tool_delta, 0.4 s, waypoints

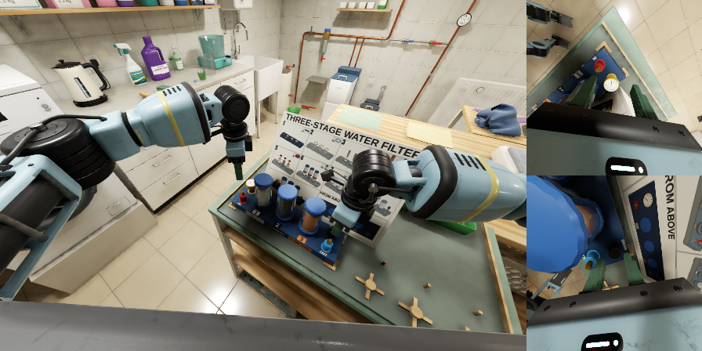R 210 444 244, 0 100 1, 66 -1 75, 34. L -76 383 415, 0 100 0, -9 0 100, 60. Base. Head 3 45. Camera 1392, 0 71 71, 100 0 0

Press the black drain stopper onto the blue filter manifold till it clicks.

R460474423500500500528 L551499451500500500500 B500500500
